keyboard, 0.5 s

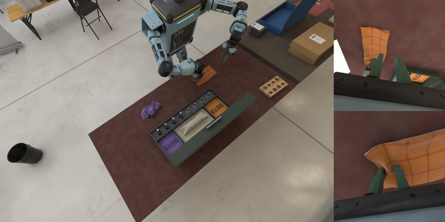R 181 1222 931, 1 100 1, 80 -1 60, 26. L 398 1063 1021, -27 94 -20, 60 0 -80, 28. Base. Camera 2036, -8 89 45, 100 9 0

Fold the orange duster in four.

R> d3 w3 x9
